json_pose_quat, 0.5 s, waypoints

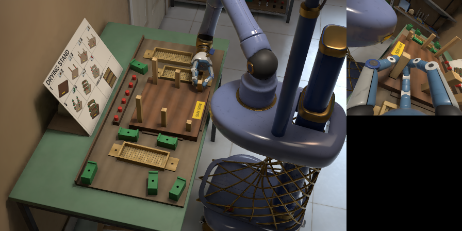R 312 -42 88, -21 95 -24, 98 21 -3, 13, tips 0 -21 147, 7 10 142, -6 10 142. Base. Camera -87 1312 1420, 24 -63 -74, -93 -36 0
{"arm": {"position": [0.312, -0.042, 0.088], "rotation": [0.485, -0.504, -0.607, -0.378], "gripper": 0.013, "thumb": [0.000, -0.021, 0.147], "index": [0.007, 0.010, 0.142], "middle": [-0.006, 0.010, 0.142]}, "base": [0.000, 0.000, 0.000]}

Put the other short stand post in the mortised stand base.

{"arm": {"position": [0.313, -0.047, 0.083], "rotation": [0.457, -0.523, -0.630, -0.348], "gripper": 0.000, "thumb": [0.000, -0.003, 0.139], "index": [-0.001, 0.000, 0.136], "middle": [0.002, 0.000, 0.136]}}
